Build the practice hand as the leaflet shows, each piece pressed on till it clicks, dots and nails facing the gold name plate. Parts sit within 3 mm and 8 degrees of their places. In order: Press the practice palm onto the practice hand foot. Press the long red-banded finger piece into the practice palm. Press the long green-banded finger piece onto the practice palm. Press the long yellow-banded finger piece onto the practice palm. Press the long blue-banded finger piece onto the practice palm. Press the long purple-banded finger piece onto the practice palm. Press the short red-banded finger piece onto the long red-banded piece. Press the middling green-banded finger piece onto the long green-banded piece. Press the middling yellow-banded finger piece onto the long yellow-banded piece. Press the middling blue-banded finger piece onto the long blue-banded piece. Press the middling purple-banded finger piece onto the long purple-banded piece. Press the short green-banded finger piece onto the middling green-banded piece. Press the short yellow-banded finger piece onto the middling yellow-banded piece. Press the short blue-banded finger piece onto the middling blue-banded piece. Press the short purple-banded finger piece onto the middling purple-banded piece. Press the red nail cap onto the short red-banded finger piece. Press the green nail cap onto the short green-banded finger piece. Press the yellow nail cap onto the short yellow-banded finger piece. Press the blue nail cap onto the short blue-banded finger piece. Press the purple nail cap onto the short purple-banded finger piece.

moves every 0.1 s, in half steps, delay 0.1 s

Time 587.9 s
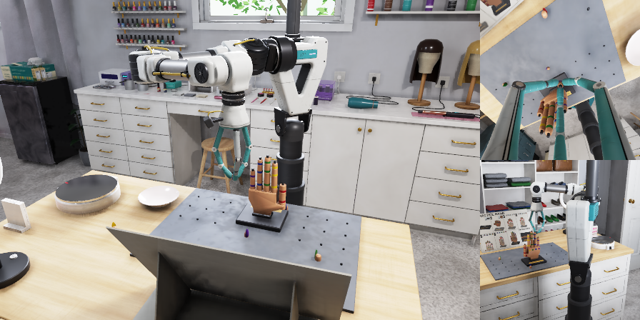C524 R495605473500600499482501598009t500490699i510506699m491506699e428541531

R564476579
R547508560
R529528536
R512532517
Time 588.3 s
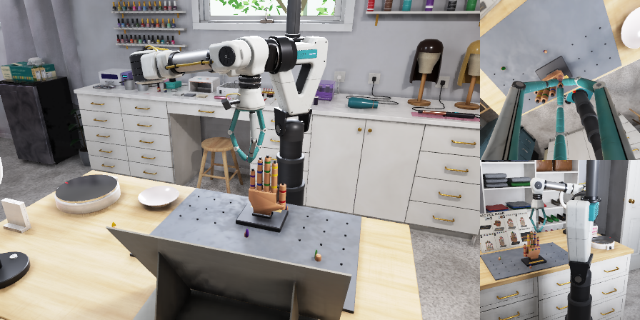C524 R506600487500600499481501598009t500490699i510506699m491506699e429541529

R505524509
hold
hold
R501498503
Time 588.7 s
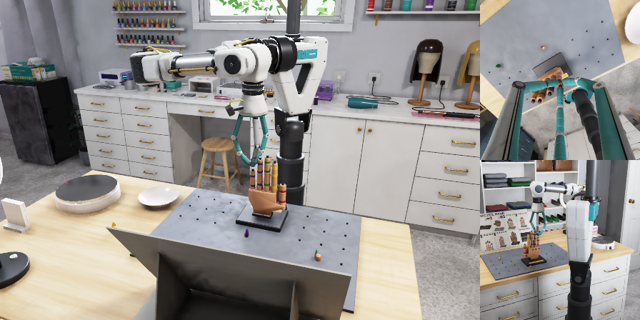C524 R506604488500600500481500598009t500490699i510506699m491506699e429542529

hold
hold
R504502500504500497500
R505506498506500496500i490496497
R505510498
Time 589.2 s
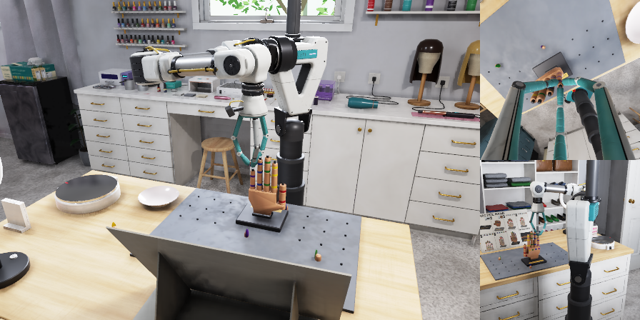C524 R507605488501600501481499598009t500490699i510506699m491506699e429542529

R504512500
R503510504
R503508504
Ri490494496m511494495
